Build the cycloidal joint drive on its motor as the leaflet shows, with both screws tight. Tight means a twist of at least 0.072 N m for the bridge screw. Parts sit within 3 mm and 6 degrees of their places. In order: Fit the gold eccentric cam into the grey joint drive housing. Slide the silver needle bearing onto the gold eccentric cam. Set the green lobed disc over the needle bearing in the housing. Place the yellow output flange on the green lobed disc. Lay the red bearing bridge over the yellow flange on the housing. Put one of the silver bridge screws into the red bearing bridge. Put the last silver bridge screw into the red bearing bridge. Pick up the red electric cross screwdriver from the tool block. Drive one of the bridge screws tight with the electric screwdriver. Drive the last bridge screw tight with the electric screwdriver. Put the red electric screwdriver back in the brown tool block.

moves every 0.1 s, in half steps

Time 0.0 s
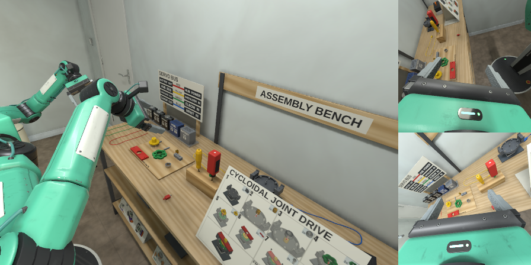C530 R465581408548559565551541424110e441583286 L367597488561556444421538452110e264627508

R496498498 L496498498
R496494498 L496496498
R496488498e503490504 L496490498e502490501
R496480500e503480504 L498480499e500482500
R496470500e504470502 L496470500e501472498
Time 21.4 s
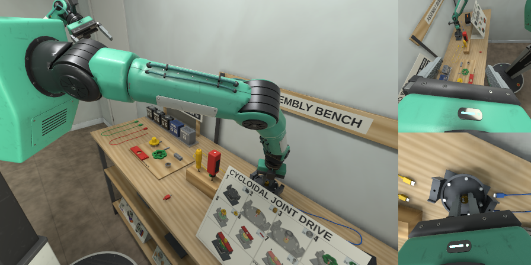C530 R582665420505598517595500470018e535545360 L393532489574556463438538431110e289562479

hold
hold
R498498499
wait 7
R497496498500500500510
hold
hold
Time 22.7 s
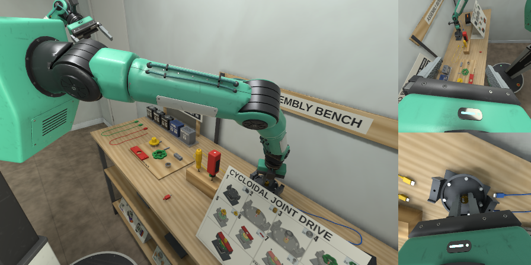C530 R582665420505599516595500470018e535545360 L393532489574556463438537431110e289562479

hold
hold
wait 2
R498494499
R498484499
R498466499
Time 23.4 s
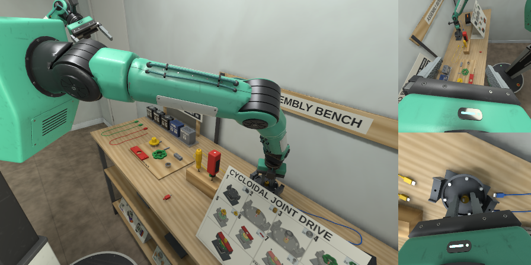C530 R582664420505599516595500470028e535544359 L393532489574556463438537431110e289562479

R494450503
R478432518
R461422533502502501500
R441430547503504499500
R426446557503504499504
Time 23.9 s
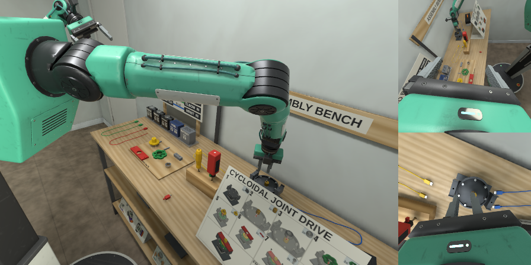C530 R575648426506598517595500469028e536532355 L393532489574556463438538431110e289562479

R416460563503506499500
R414468559504508500504
R408474556504508500500
R405478554505510498505
R402484550505512498500
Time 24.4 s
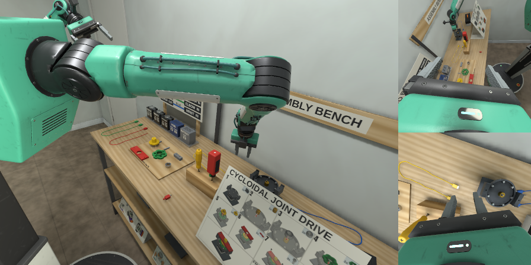C530 R553640442508598520593500462041e536531355 L393532489574556463438537431110e289562479

R401488549507512499504
R402492548508514498500
R399496544506514497504
R398498539506516497500
R397502536509518496504
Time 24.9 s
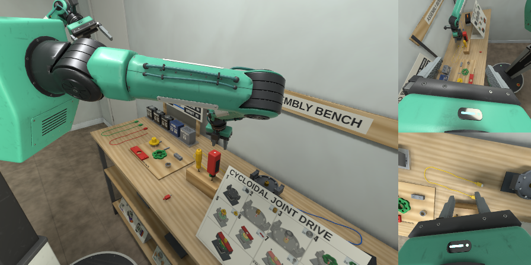C530 R527638454514596524587500451049e536540360 L393532489574556463438537431110e289562479

R394508532509518496500
R396510529507520495504
R397514524508522493500e487572552
R396520521508522493500
R398526518509522492500
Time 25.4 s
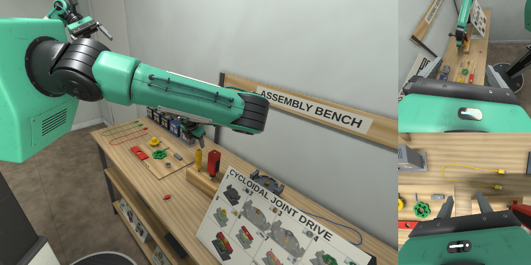C530 R500641462524593528577500436057e533557371 L393532489574556463438537431110e289562479

R398532514509524492500
R401538508509526492500
R406546504510528490500
R415558500509528489500
R426566497507528488500e440572565
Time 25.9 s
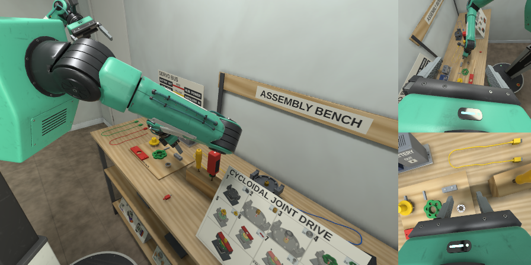C530 R476653464539588529559500419057e520584385 L393532489574556463438537431110e289562479

R443568495507526488500e456530585
R463564497507522488500e467506587
R481554496505518491500e473504563
R491538495503512495500e480504539
R497522494501508498500e488504521
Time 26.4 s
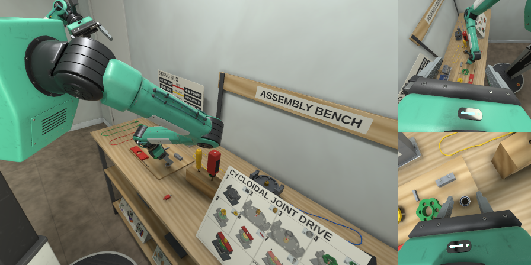C530 R467668464551582525543500410057e511588402 L393532489574556463438537431110e289562479

R498510496e494502510
hold
R498498499500500500500
hold
hold
R498504499
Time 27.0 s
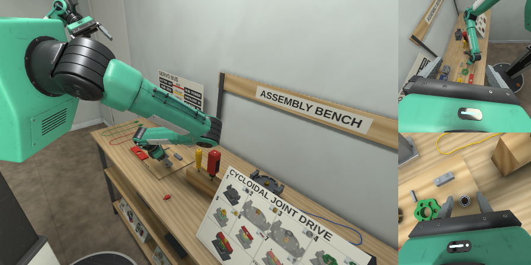C530 R467670463552582524542500409057e510588403 L393532489574556463438538431110e289562479

R497508498
R496516500e491504511
R495520502e489504515
R495522502e489504515
R498522499e491504511
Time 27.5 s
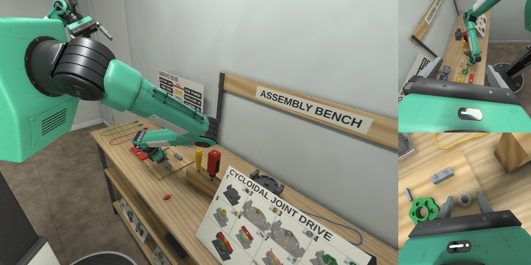C530 R466675464552582524542500409057e508589405 L393532489574556463438537431110e289562479

R498516499e493502508
R498508499
hold
hold
R499498497500500500463
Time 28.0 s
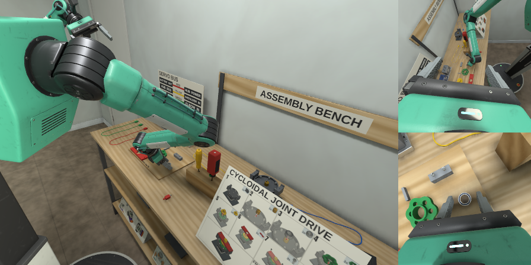C530 R466677464552582524542500409056e507590406 L393532489574556463438538431110e289562479

hold
hold
hold
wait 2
R498488499
R503474499
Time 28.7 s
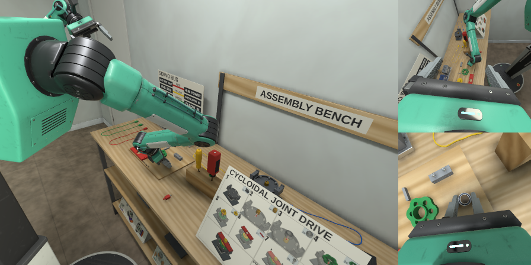C530 R466676464552582524542500409031e508590406 L393532489574556463438538431110e289562479

R521460507500508500500
R544454516500516500500
R571454524500522500500
R590460528500526500500
R602466523501528498500e529462493
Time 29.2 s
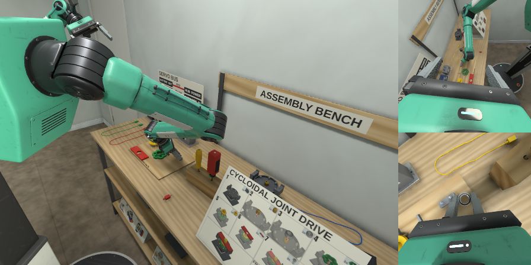C530 R482665470555582514525500403031e514583404 L393532489574556463438538431110e289562479

R605470518501528498500
R604472511501528498500
R604474504500528500500
R605474497500528500500
R608474492500528500500
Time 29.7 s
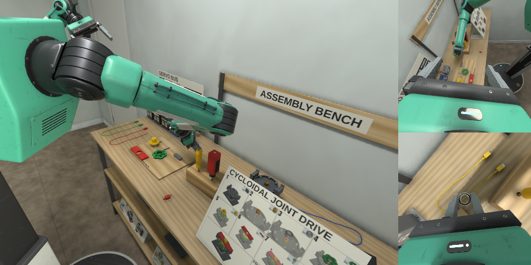C530 R511659472557582500500500400031e521574399 L393532489574556463438538431110e289562479

R606476484501526498500
R604476479501526498500e521470480
R601476468501528498500e519470479
R600476462500528500500e518472476
R595480455500526500500
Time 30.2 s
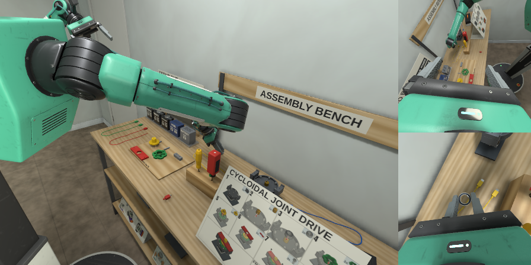C530 R538654465555582486475500403031e527566392 L393532489574556463438537431110e289562479

R594482448500528500500
R590482438500528500500
R588482435501528498500
R582484429501526498500
R577484424500528500500
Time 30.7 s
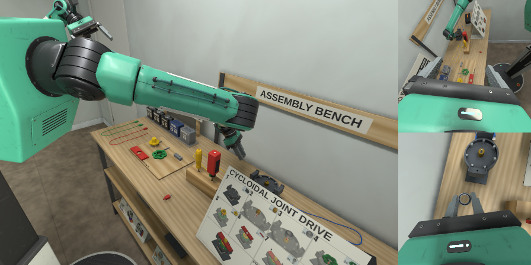C530 R562651448550582472452500412031e531560383 L393532489574556463438537431110e289562479

R572488417500528500500
R567490414500528500500
R560492410500528500500
R554494409500526500500
R544498415500524500500
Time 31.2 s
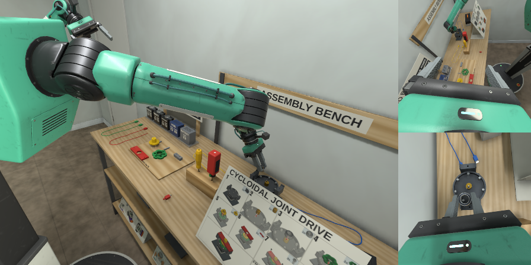C530 R579650426542582461431500427031e534553373 L393532489574556463438537431110e289562479

R533504425500520500500
R518518453500512500500
R505526480
R498522496498502499500
R498510499
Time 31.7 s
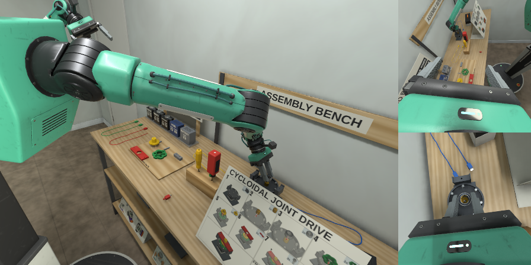C530 R583655418538582457426500433031e534554371 L393532489574556463438537431110e289562479

hold
hold
hold
hold
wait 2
R499498502
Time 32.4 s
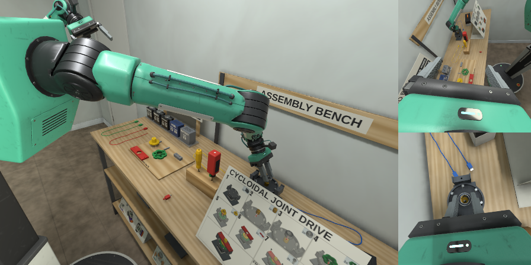C530 R583655418538582457426499433031e534554371 L393532489574556463438537431110e289562479

R500502500
R498506499
R498508499
R498508499
R498506499
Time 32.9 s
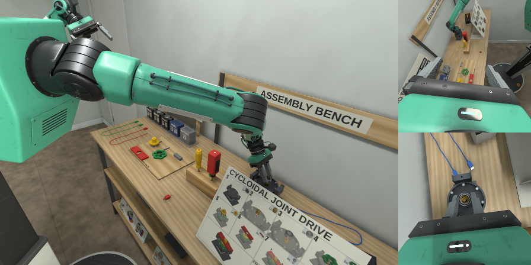C530 R583657418538582457426499433031e533556372 L393532489574556463438537431110e289562479

R497508498
R497508498
R498508496
R498508496
R497508498
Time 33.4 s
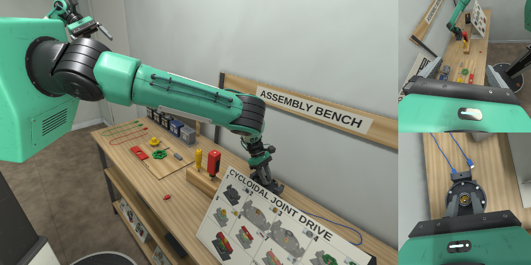C530 R583660418538582457426500433031e533558373 L393532489574556463438537431110e289562479

R497508498
R498508499
R498508499
R497506498
R497504498
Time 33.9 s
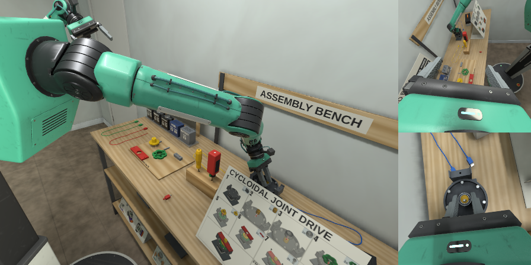C530 R583663418538582457426499433031e532560374 L393532489574556463438537431110e289562479

R498502499
hold
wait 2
R498498499
hold
hold
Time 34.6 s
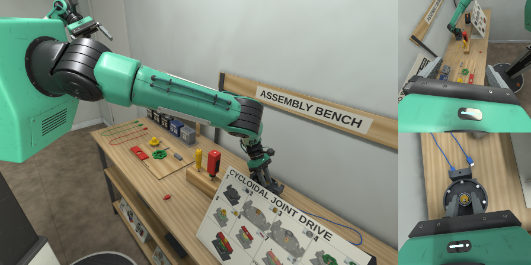C530 R583663418538582457426499433031e532560374 L393532489574556463438538431110e289562479

hold
R498498499500500500510
hold
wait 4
R498494496
R498488496
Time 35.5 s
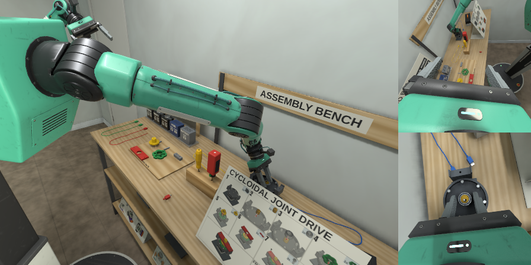C530 R583663418538582457426499433041e532560374 L393532489574556463438537431110e289562479

R497478498503500499500
R497462498
R489448507500496500500
R466442536498488499500
R440448560498482499500
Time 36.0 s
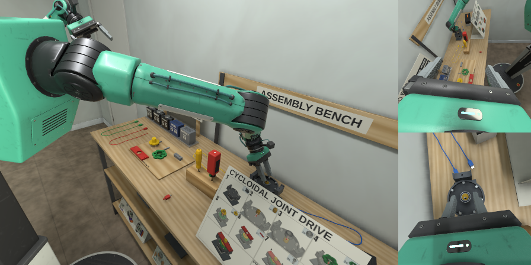C530 R580654421540582459429500430041e534554371 L393532489574556463438538431110e289562479

R424462574498478499500
R416476574498478499504
R412486574499478497500
R411492572499478497504
R408496570498478499500
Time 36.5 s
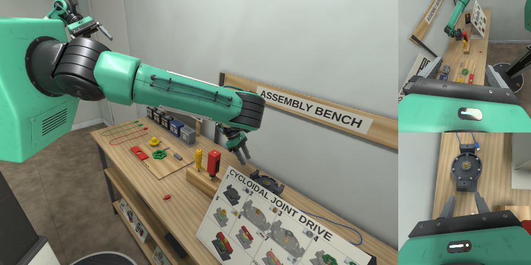C530 R559648441549581467444500417048e532557377 L393532489574556463438537431110e289562479

R405498566498478499504
R402500564499476497500
R400500563501476498503e481530549
R399502560500478500500e477530556
R401504557498478499503
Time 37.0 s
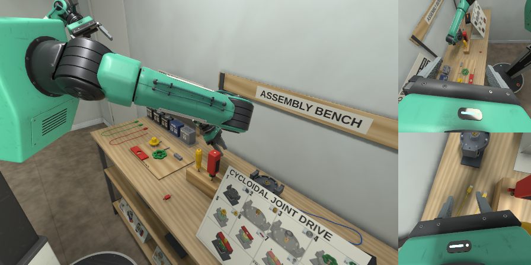C530 R534648458556580478463500407055e528565388 L393532489574556463438537431110e289562479

R398508555499478497500
R397508552499478497504
R396508549498478499500
R393510547500476500503
R392512545501476498500
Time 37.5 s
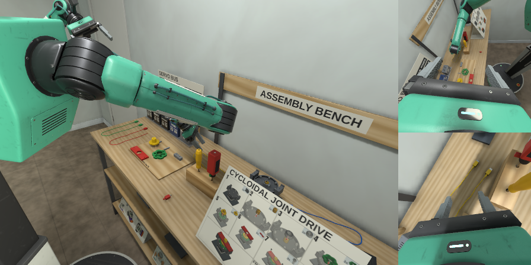C530 R510650471560579487480499402065e519575402 L393532489574556463438537431110e289562479

R391514542501478498500e451534562
R390516539501478498500e451516574
R389516538501478498500e450504580
R391518535499478497500e444504579
R390522532498478499500e438508573
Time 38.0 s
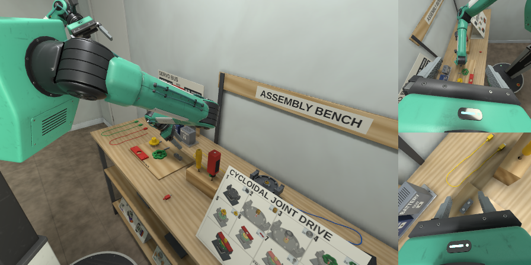C530 R481655482563578501501500400065e506579420 L393532489574556463438537431110e289562479

R390526527500478500500e435506571
R396530521501478498500e434512559
R409532515501480498500
R428532510500484500500
R451532505500488500500
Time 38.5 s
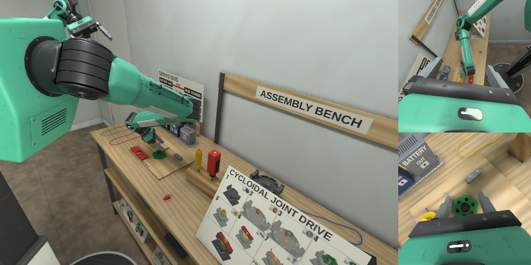C530 R454663488563577513521500402065e490583433 L392532489574556463438538431110e289562479

R471528502500490500500
R487518499e485502510
R494508499e491492511
R500500500502500501500
hold
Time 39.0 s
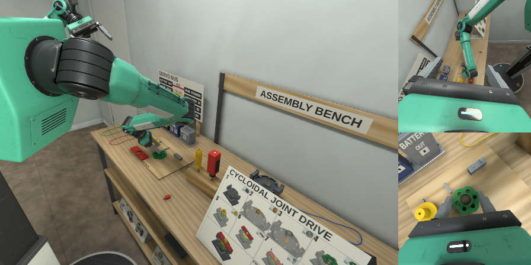C530 R450668489562577516526500403065e487584435 L393532489574556463438538431110e289562479

hold
hold
R499498497
hold
hold
R500500496
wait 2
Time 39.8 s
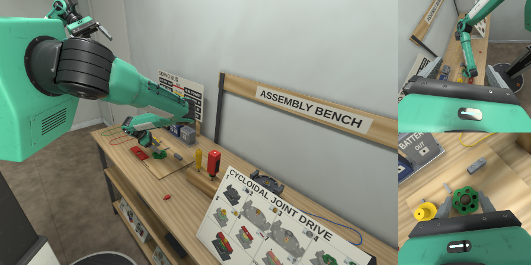C530 R450668488562577516526500403065e487584435 L393532489574556463438538431110e289562479

hold
R500504500
R502512501
R504522500
R503528499
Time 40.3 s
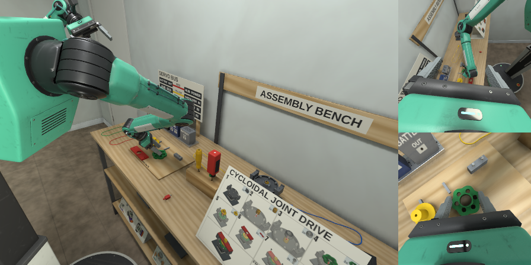C530 R450672489562577516525500403065e486586435 L393532489574556463438538431110e289562479

R501522498
R499514497
hold
hold
hold
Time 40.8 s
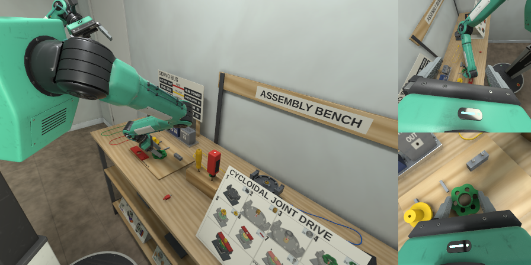C530 R450675489562577516525500403065e485587435 L393532489574556463438538431110e289562479

R500498500500500500463
hold
hold
hold
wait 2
R501486498
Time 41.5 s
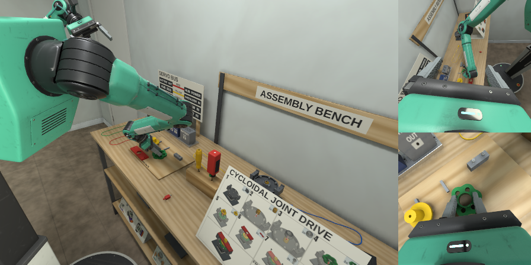C530 R450675489562577516526500403039e484587435 L393532489574556463438538431110e289562479

R504472498
R521454496500508500500
R543444490500514500500
R572444483500520500500
R592450479500524500500
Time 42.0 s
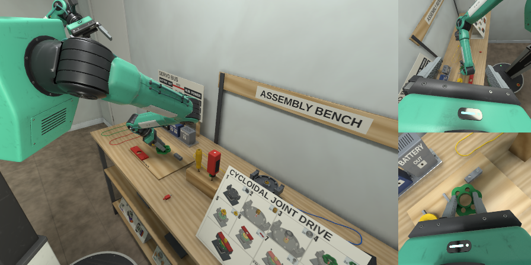C530 R459664488563577511517500401039e493582432 L392532489574556463438538431110e289562479

R604456474500526500500e562464468
R606462471500526500500e559464465
R604466467499526497500e555470460
R603468464499526497500e552470456
R603470460500526500500e552468453
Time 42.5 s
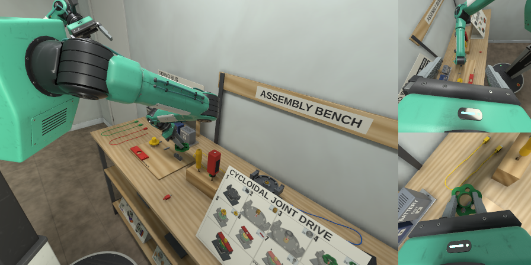C530 R484655481564577497496500400039e510573421 L393532489574556463438538431110e289562479

R604472458500526500500
R601474456500526500500
R600476453500526500500
R599476451501526498500
R599478448499526497500
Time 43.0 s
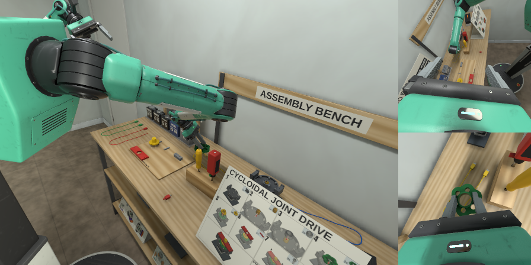C530 R514648469561577481470500405039e522565406 L393532489574556463438538431110e289562479

R598478445498526499500
R594480443500526500500
R595482441501526498500e525468456
R593484438500526500500
R591484437500524500500
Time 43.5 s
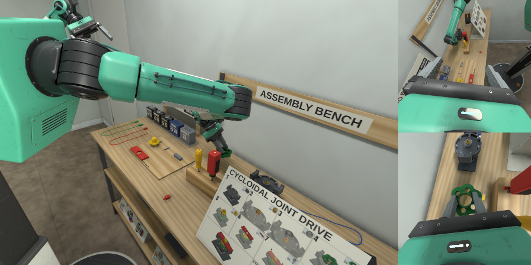C530 R540644454555577467448500414039e530557393 L393532489574556463438537431110e289562479

R589486436500524500500
R588488430501526498500
R587490427501526498500
R585492427500526500500
R581496426500526500500
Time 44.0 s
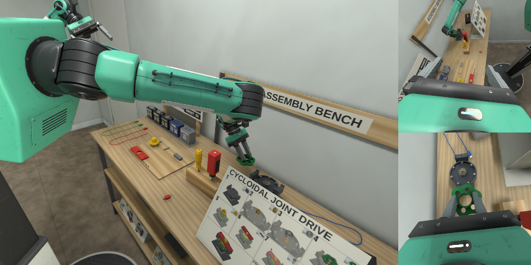C530 R563642437546577455430500429039e533551381 L393532489574556463438538431110e289562479

R577502424500524500500
R575506425501524498500
R561518433501522498500
R546528443500518500500
R523536467500510500500
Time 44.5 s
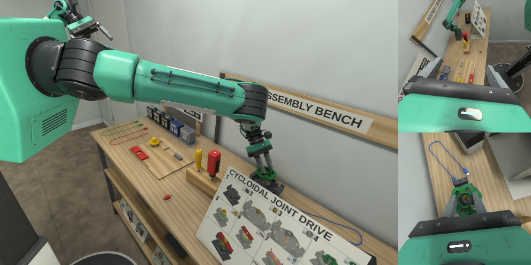C530 R582647419535577446416500445039e534551376 L393532489574556464438538431110e289562479

R508534486500506500500
R499522497
R496508500
R497500498
hold
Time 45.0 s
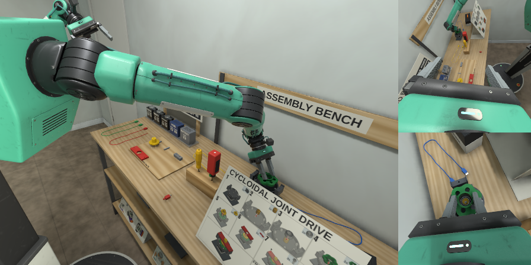C530 R583653418534577445415500447039e533554378 L393532489574556463438537431110e289562479

hold
hold
hold
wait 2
R496496500
hold
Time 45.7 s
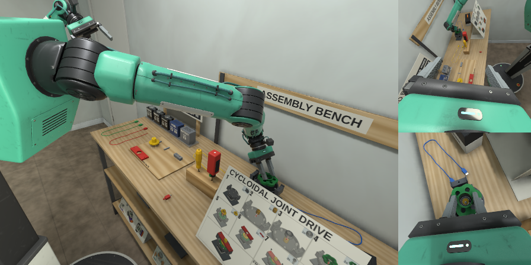C530 R583652418534577445415500447039e533554379 L393532489574556463438537431110e289562479

hold
R497496498
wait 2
R498498499
R500500500
R500504500
R498506499
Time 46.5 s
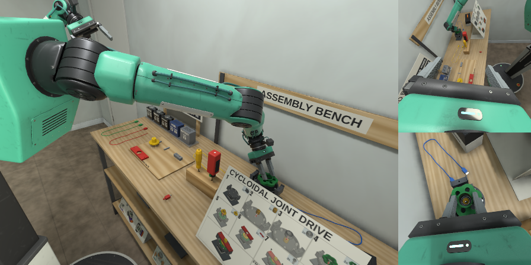C530 R583653418534577445415500447039e533555379 L393532489574556463438537431110e289562479

R498508499
R498508499
R497508498
R497508498501498498500
R498508499
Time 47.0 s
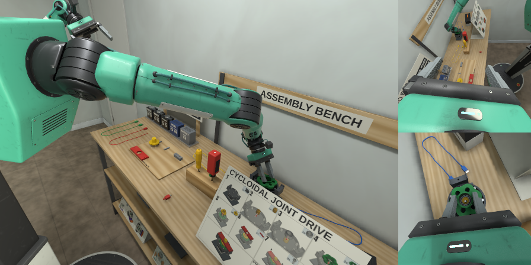C530 R583656418534577446415500447039e532556380 L393532489574556463438537431110e289562479

R498508499
R498508496
R497508498
R497508498
R497508498
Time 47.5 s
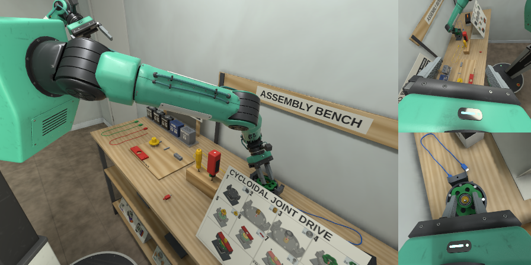C530 R583659418535577446416500446039e532558381 L393532489574556463438537431110e289562479

R499508497
R499508497
R497504498
R497502498
Re498502515
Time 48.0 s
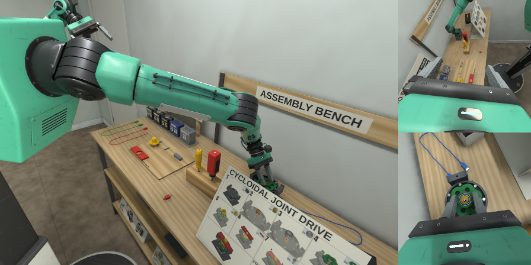C530 R583661418534577446416500446039e531560382 L393532489574556463438538431110e289562479

hold
hold
hold
R498498499
hold
hold
hold
R497496498500500500500
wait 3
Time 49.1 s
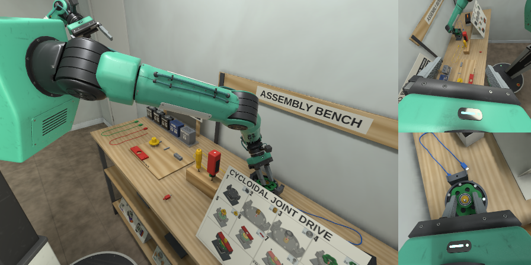C530 R583661418534577446416500447039e531559383 L393532489574556463438537431110e289562479

R498496499500500500510
hold
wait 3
R498494496
R497488498
R497476498
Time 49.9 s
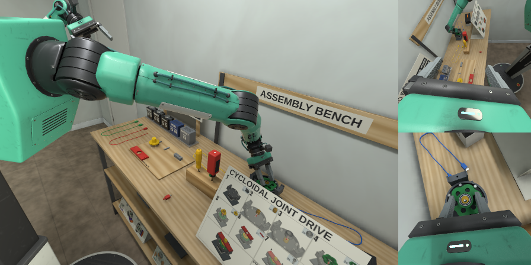C530 R583660418534577445416500446049e531558383 L393532489574556463438537431110e289562479

R491462504
R473450528501492498500
R449446558500482500500
R433456574500478500500
R424470581500480500500
